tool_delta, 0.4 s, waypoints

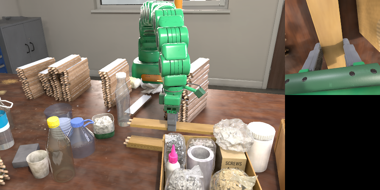R 92 460 737, 0 100 0, -23 0 -97, 47. Camera 569, -1 43 90, 100 3 0

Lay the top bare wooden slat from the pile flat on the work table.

R624399515500499464490
